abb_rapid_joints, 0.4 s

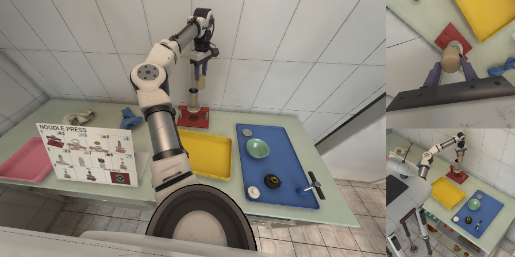R joints -33 108 88 55 -104 -102 98, 880 38 1137, 0 -1 -100, -84 55 0, 48. Torso joints 686. Base. Camera 246 8 1473, 64 7 -77, 11 -99 0
MoveAbsJ [-32.5,108.0,88.0,55.5,-104.3,-101.6,98.3], vmax, fine, tool0;
g_MoveTo 47.7;
Set_torso [686.4];
Set_base [0.0,0.0,0.0];

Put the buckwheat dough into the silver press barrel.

MoveAbsJ [-33.8,107.0,89.4,52.6,-103.3,-100.6,102.9], vmax, fine, tool0;
g_MoveTo 41.2;
Set_torso [685.4];
